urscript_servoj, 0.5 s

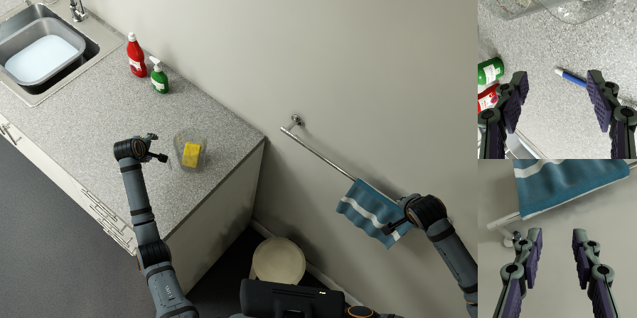R joints 39 121 122 111 -92 90, 369 -400 375, 42 -24 -88, 85 45 28, 32. L joints 62 19 56 28 -88 58, 750 330 160, 55 -21 -81, -73 34 -59, 60. Torso joints 705. Camera -105 162 1505, 50 -8 -86, -9 -100 5
servoj([0.6748, 2.1065, 2.1346, 1.9328, -1.6082, 1.5693]) # right
rq_move(179) # right
servoj([1.0883, 0.3272, 0.9809, 0.4945, -1.5339, 1.0208]) # left
rq_move(110) # left
set_torso([0.705])

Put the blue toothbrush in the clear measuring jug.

servoj([0.9705, 0.4451, 0.9576, 0.6149, -1.3583, 0.0187]) # left
